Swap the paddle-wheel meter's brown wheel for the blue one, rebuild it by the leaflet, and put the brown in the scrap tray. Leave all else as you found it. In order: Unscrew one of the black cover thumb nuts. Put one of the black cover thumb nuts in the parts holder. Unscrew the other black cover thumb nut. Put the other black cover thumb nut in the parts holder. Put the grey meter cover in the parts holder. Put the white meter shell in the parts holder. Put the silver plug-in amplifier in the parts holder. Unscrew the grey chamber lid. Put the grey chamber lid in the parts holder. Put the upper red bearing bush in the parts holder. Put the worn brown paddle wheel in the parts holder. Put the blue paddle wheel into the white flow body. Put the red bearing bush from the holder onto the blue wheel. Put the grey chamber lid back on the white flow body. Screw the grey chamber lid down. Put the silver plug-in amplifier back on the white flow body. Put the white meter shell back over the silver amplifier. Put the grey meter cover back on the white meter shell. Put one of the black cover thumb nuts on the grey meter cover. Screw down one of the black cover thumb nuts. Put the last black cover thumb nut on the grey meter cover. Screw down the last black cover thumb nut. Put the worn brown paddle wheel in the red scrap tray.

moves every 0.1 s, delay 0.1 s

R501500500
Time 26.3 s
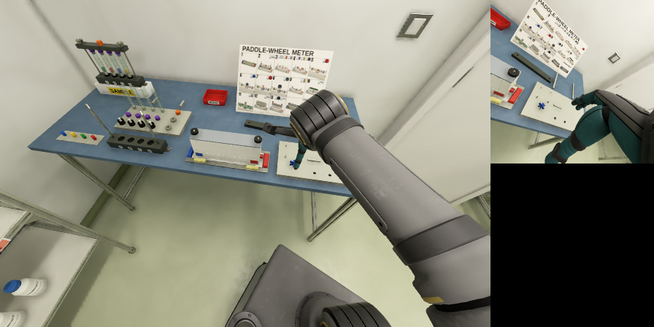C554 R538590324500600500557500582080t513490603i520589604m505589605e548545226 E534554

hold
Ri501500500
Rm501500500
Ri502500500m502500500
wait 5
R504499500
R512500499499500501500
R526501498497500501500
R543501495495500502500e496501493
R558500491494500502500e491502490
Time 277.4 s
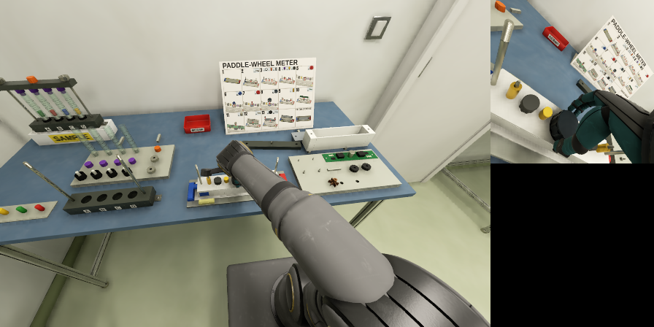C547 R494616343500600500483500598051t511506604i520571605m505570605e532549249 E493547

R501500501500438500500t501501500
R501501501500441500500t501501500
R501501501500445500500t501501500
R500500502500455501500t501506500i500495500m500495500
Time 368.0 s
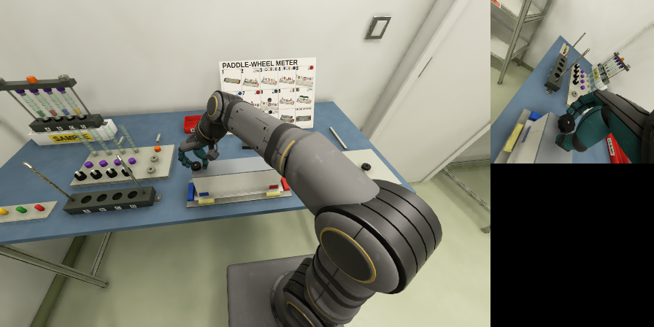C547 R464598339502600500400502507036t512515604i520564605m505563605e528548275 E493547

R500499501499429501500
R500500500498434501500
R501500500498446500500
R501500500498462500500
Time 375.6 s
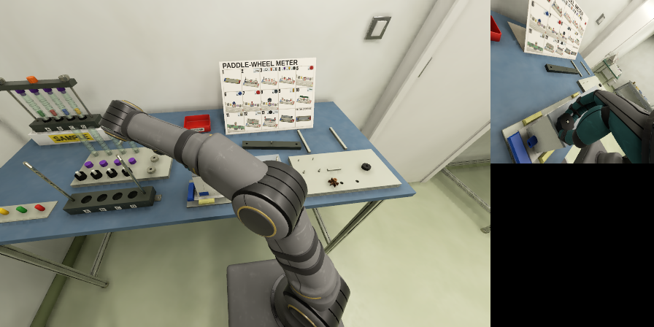C547 R464598339500600500590500543021t512522604i520557606m506555605e509556285 E493547

hold
hold
R500500502500489500500t504513497i498492498m500495498
R500500502500476500500t501504499i499498499m500499499
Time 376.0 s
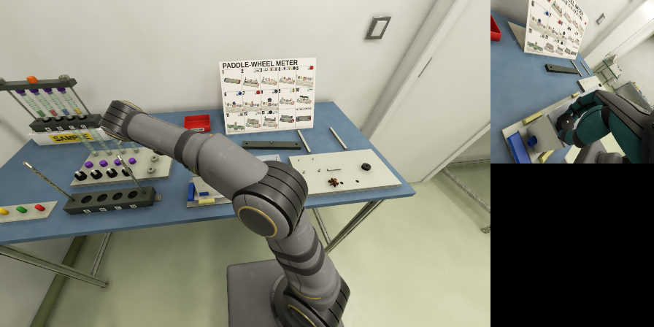C547 R464598339500600500587500548022t513522604i520558606m505555605e509556285 E493547

R500499502500457501500t500499500i500501500m500501500
R500499502500443501500t499499500i501501500m500501500
R500499502500434501500t500498500i501502500m500502500
R500500501500431500500t501498500i500502500m500502500
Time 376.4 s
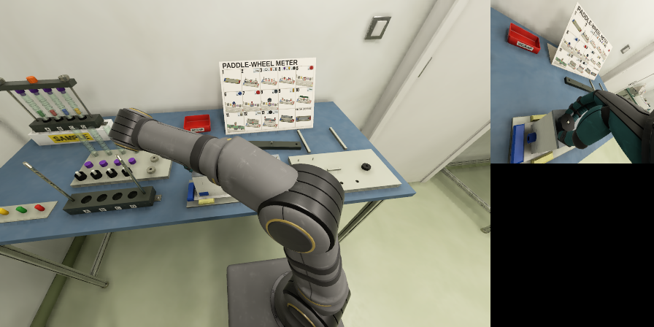C547 R464598339500600499549501587027t511519605i521559606m505557605e521549275 E493547

R501500501500431500500t501495500i500506500m500507500
R501499500500431500500t501495500i499504500m500507500
R501498501501433501500m500505500
R501498501501435501500t500499500
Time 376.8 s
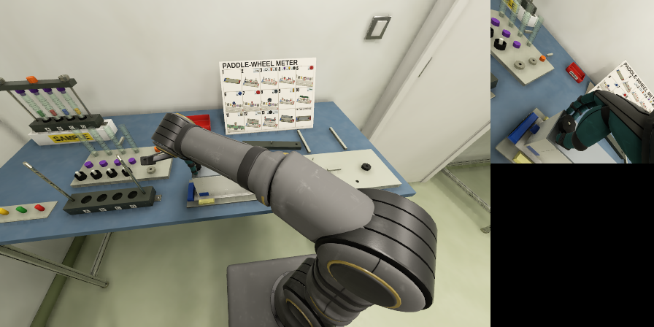C547 R464598339501600499470501595037t513514605i520564606m505564605e533547264 E493547

R502499502500436501500
R501499502500437501500t500501500
R500499502499436501500
R500499501499433501500
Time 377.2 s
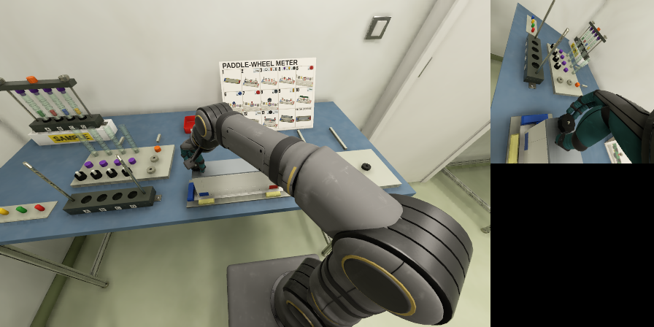C547 R464598339502600500409501542037t513515605i520564606m505564605e535547266 E493547

R500499501499431501500
R499499501499430502500
R499499501499430501500
R500499501498430501500t500501500i500499500
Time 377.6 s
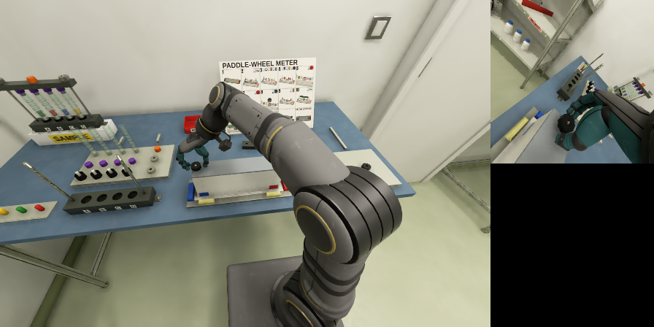C547 R464598339501600501404501472037t513515605i520564606m505564605e524550280 E493547

R501500500498437500500t500505500i500494500m500495500
R501500500498448500500
R501500500499472500500t500505500i500494500m500495500
R501500500499499500500t500505500i500499500m500495500
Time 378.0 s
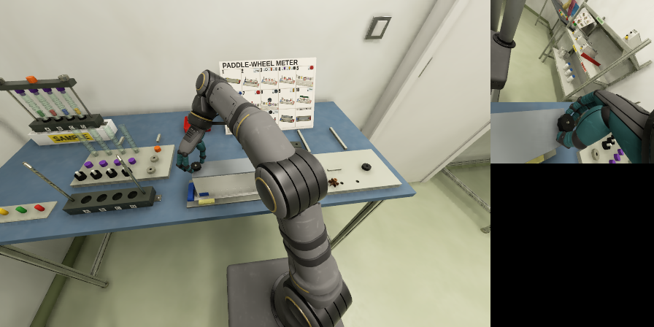C547 R464598339500600501439500421028t513519605i520559606m505560605e515558294 E493547

R501500500499528500500t500504500m500495500
R501500500499550500500t500499500m500497500
R501499500500563500500t501507499i500494499m500498499
R502499500500568500500t502514496i499490498m500495498
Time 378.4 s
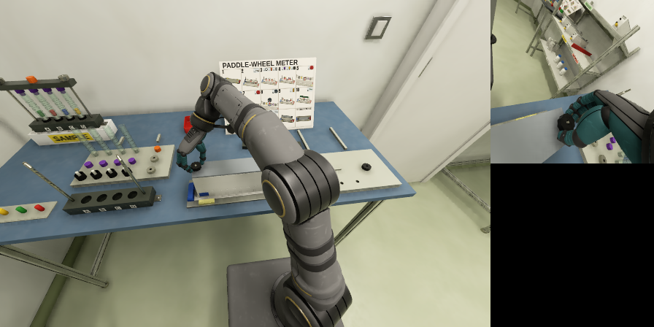C547 R464598339501600500411500455025t512520605i520559606m505557606e522552284 E493547

R502499500500570500500t503520494i499489497m500492497
R502499500500570500500
R501499499501569500500t504519494i498489497m500491497
R500498499501566501500t505519494
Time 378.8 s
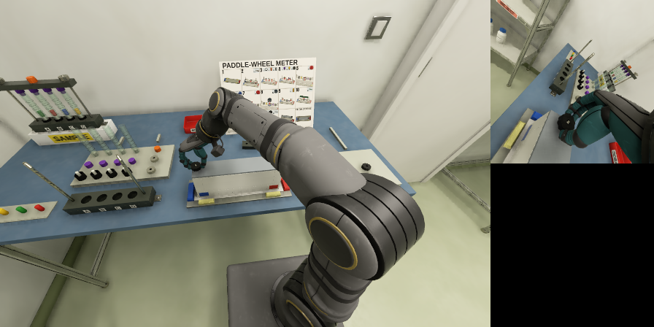C547 R464598339501600499406502535021t511523604i520558605m505556605e533547269 E493547

R500498499501564501500i498488497
R499498500501563501500
R499499500501564500500
R499499500501566500500
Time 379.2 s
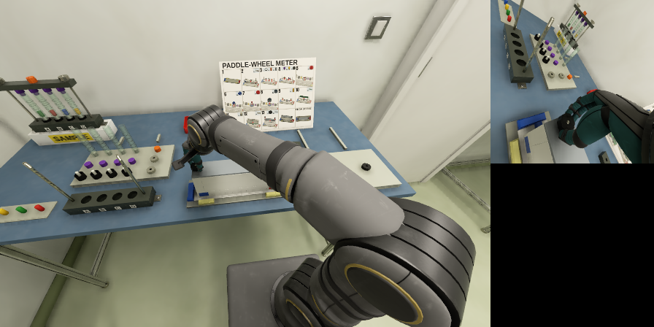C547 R464598339500600499455501589021t511522604i520557605m506556605e535547263 E493547

R498498501501568500500
R498498501501570500500
R498498502501570500500
R499499502501571499500t507520494m499493497e451516541
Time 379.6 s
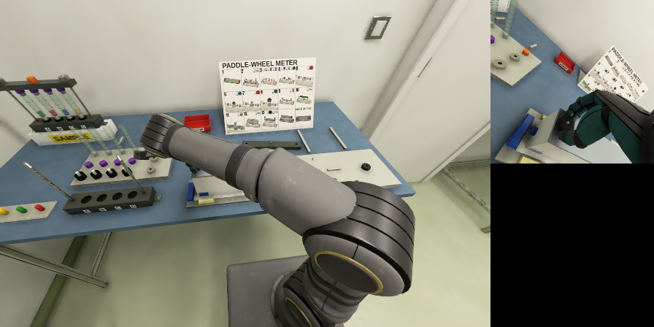C547 R464598339499600499542501591021t510522604i520557605m505555605e525548272 E493547

R499499502501567499500t505513497i499493498m500495498
R499499501501556499500t501503500i500498500m500499500
R499499501501538499500t500499500i500501500m501501500
R500499501500511499500t500499500i500501500m500501500
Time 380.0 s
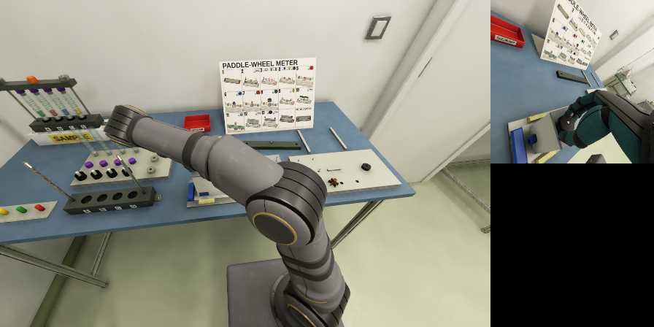C547 R464598339499600500585500553024t509521605i521558606m505557605e511555283 E493547

R500499501500484499500t501498500i500502500m500502500
R501499501500458500500t502498500i500503500m500502500
R501499501500442500500t502495500i500506500m500506500
R502499500500434500500t503495500
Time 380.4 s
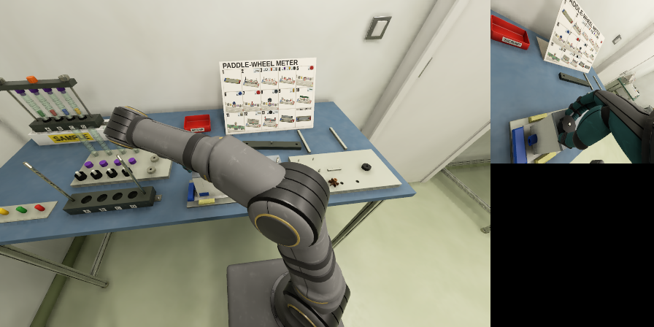C547 R464598339500600500562500578030t510517605i521561606m505560605e518551278 E493547

R501499500500431500500t502497500
R501499500500431500500
R501499500500431501500
R501499501500433501500
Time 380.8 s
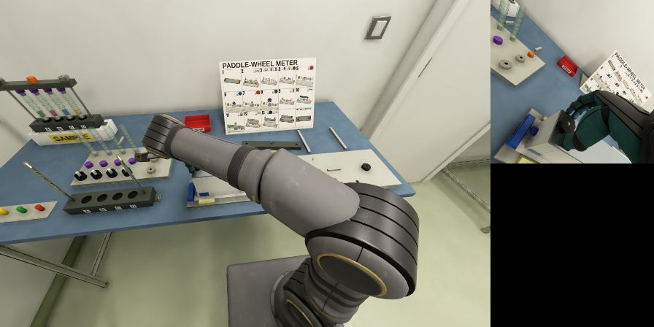C547 R464598339501600499486501599037t512514605i520564606m505564606e532547266 E493547

R501499501500435501500
R501498502500437501500
R501498502500437501500
R501498502500435501500
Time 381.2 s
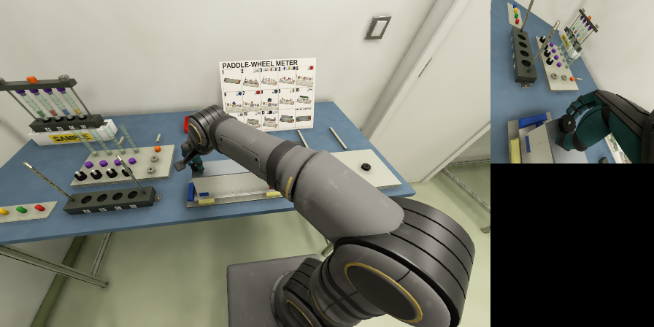C547 R464598339502600500417501555037t512514605i520564606m505564606e536547265 E493547

R500499502499432501500
R499499501499430501500
R499499501499430502500
R499499501499430502500
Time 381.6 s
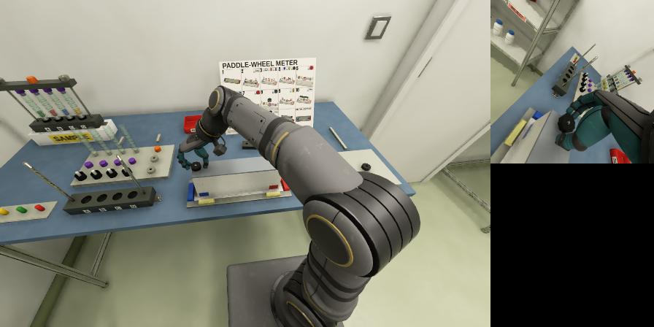C547 R464598339501600501401502488037t512514605i520564606m505564606e527549276 E493547

R500500501499430501500
R500500501499439500500
R501500500498451500500
R501500500498469500500
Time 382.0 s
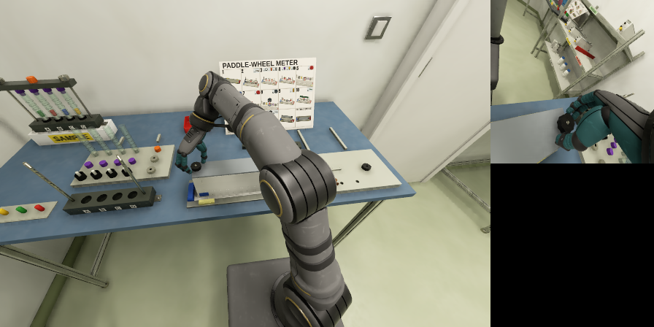C547 R464598339500600501434501425037t512514605i520564606m505564606e516557292 E493547

hold
R501500500
hold
hold
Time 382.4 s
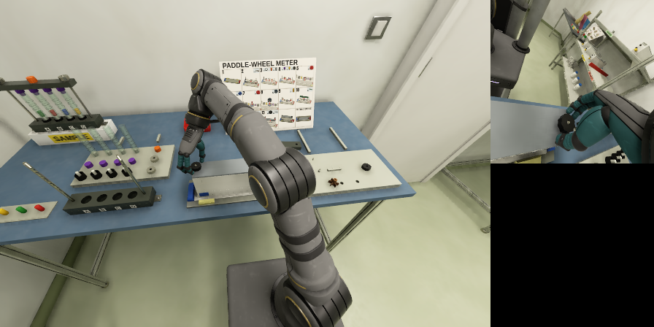C547 R464598339500600500445500416037t512514605i520564606m505564606e514559295 E493547

R501499500500511500500t501503500i499497500m500498500
R501499500500524500500t501506500i499494500m500494500
R501499500500543500500
R501499500500556500500t500505500i500494500m500494500
R501499500500566500500t500505500i500494500m500494500
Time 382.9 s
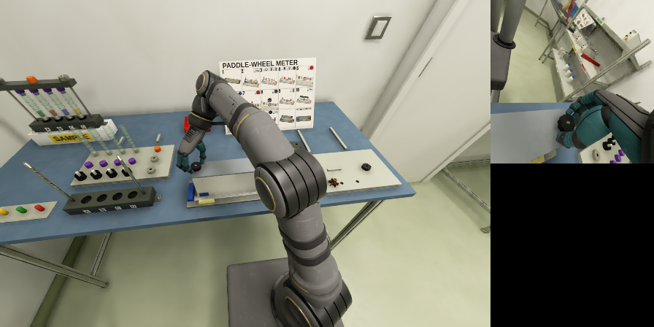C547 R464598339500600500422500438027t513519605i520559606m505559606e520553287 E493547

R501499500500569500500t500501500i500498500m500499500
R502499501501569500500t501508498i499496498m500497498
R502499501501569500500t502515496i499493498m500494497
R501499501501567500500t503519494i499490497m500491496
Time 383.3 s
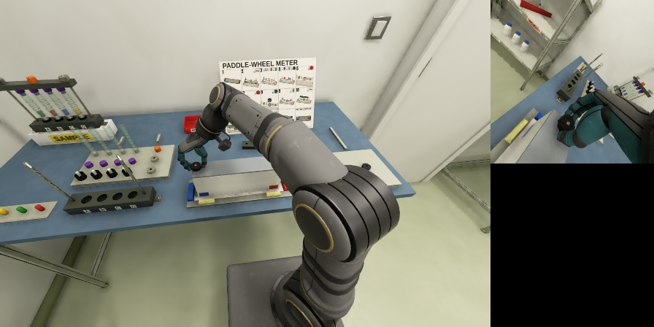C547 R464598339501600499403501523023t512521604i520558605m505557605e532547270 E493547

R500499501501565501500
R500499501501563500500t503518495i498488497m499490497
R500498501501563500500
R500499501501564500500
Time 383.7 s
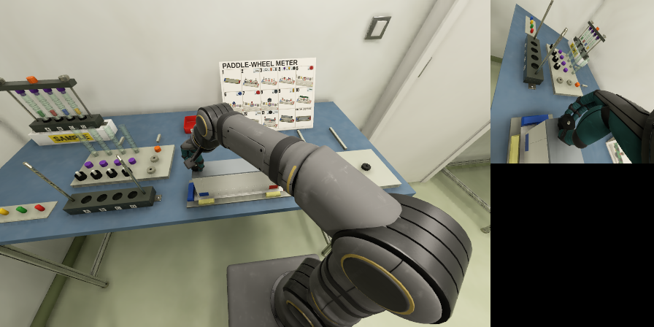C547 R464598339500600498445501584022t512522604i520557605m505556605e535547263 E493547

R500499501501567499500i498489497m500492497
R500499501501569499500
R500498502501570499500
R500498502501570499500
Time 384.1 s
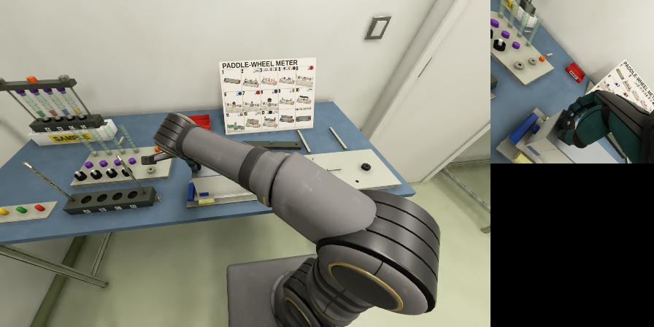C547 R464598339499600499511501599022t512522604i520557605m505556605e527548270 E493547

R500499502501570499500i498490497e450519540
R500499501501563499500t502509498i499496499m500496499
R501499501500551498500t501500500i500501500m500501500
R501499501500527499500t501499500
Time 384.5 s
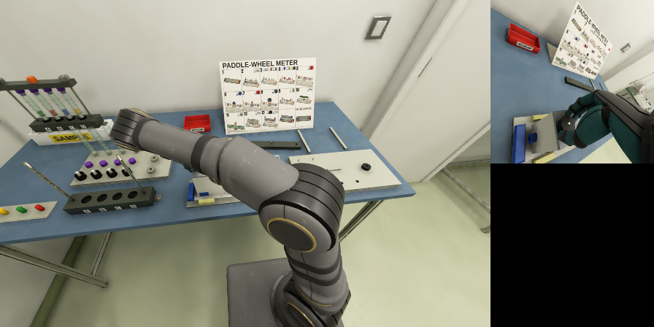C547 R464598339499600500582501557024t511521605i520557606m505557605e512554282 E493547

R501499501500501499500t501498500i500502500m500501500
R501499501500472499500t501498500i500502500m500502500
R501499501500451499500t501497500i500504500m500503500
R501499501499438500500t501496500i500505500m500506500
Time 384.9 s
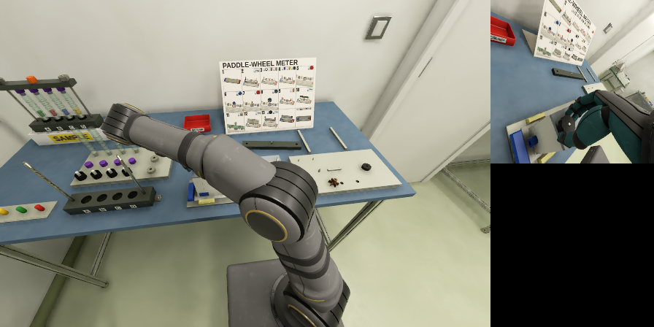C547 R464598339500600500577500564028t511518605i520559606m505559606e515552280 E493547

R502499500500432500500
R502499499500430500500
R502499500500430500500
R501499501500432500500
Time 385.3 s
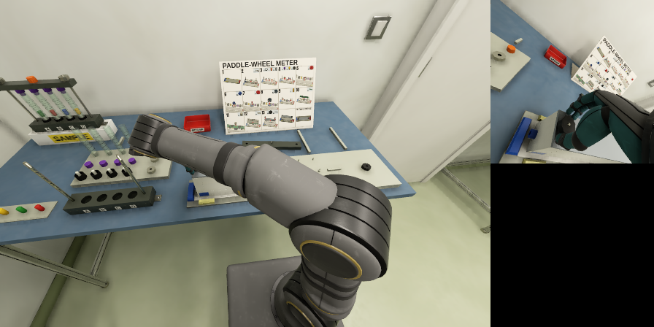C547 R464598339500600500508500600036t512515605i520563606m505564606e530547267 E493547

R501499502500434501500
R501499502500436501500
R501498502500437502500
R501498502500436501500
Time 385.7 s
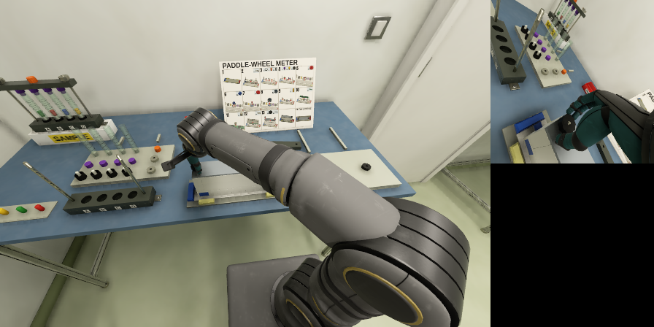C547 R464598339501600500436501577036t512515605i520564606m505564606e536547264 E493547

R500499502499434501500
R500499501499432501500
R499499501499430501500
R499498501499429502500
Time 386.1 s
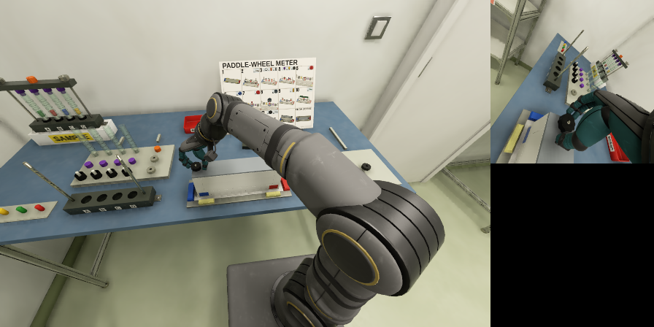C547 R464598339502600500401502511036t512515605i520564606m505564606e529548274 E493547

R500499501499429501500
R500500501499433501500t500506500i500495500m501496500
R501500500499444500500t500507500i500494500m501494500
R501500500498461500500
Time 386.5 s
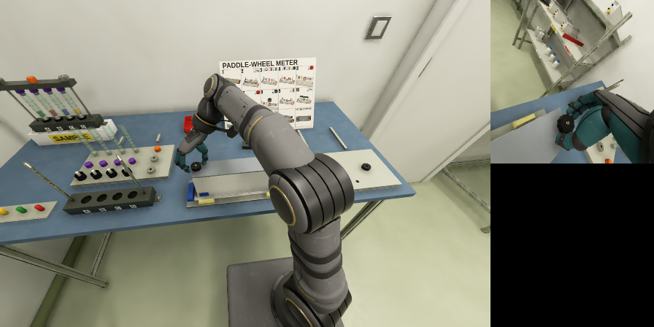C547 R464598339500600501423501436032t512517605i520561606m505563606e517555290 E493547

R501500500498489500500t500505500i500494500m500494500
R501500500499516500500t501500500i500499500m500494500
R501500500500542500500t501505499i499496499m500497499
R502500500500558500500t501513496i499494498m499495497
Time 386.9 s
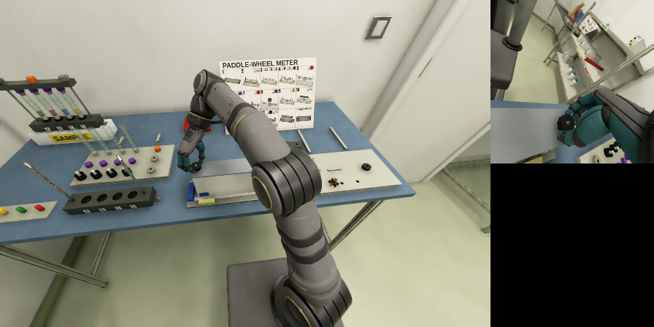C547 R464598339500600500431500428026t512520605i520558606m506558606e518555290 E493547

R502500501500567500500t502521494i499490497m499492496
R502499501500570500500
R501499500500570500500i499490497m500491497
R501499500500569501500i498490497
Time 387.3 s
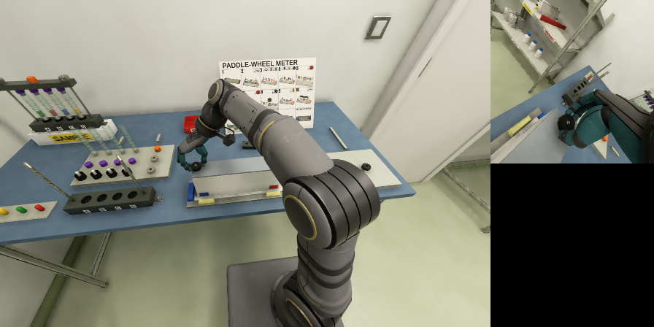C547 R464598339501600500400501496022t511522604i521557605m505557605e529548273 E493547

R500499500501567501500t504518494
R500499500501565501500
R500499500501564500500
R499499500501564500500
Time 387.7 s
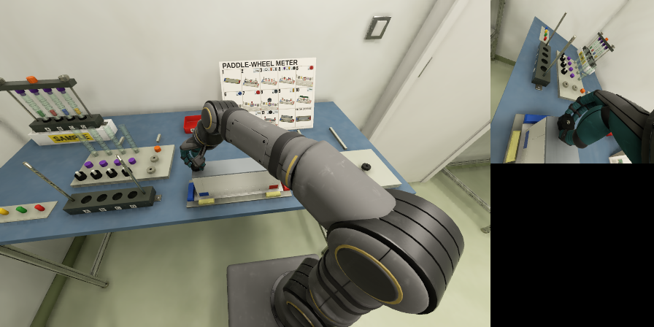C547 R464598339501600499433501575022t511522604i521557605m505556605e536547264 E493547

R499499501501565500500
R499499501501567500500
R499499502501569500500
R499499502501570500500
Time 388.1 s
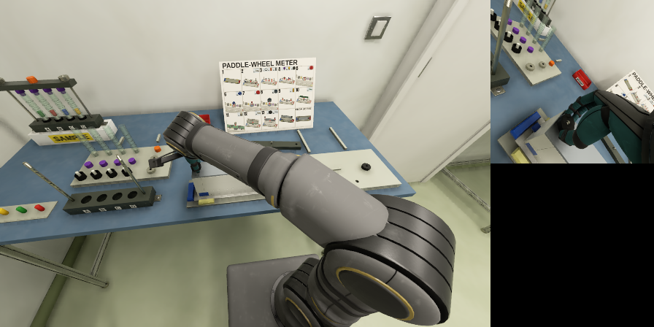C547 R464598339500600498494502600022t511522604i521557605m505556605e530547268 E493547

R499499502501571499500e453514540
R500499502501570499500t506519495m500493498
R500499502501561499500
R500499501501549499500
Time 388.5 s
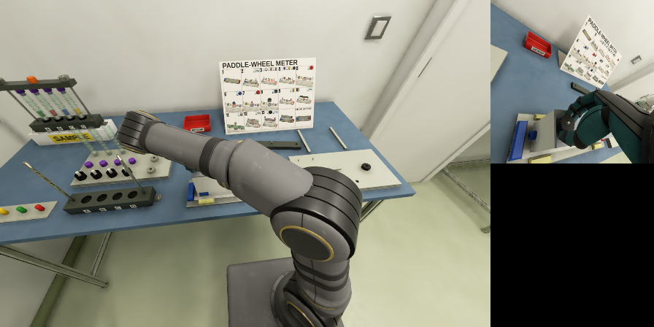C547 R464598339499600499569501572022t511522604i520557605m505556605e515553280 E493547

R500499501500531499500
R500499501500516499500
hold
hold
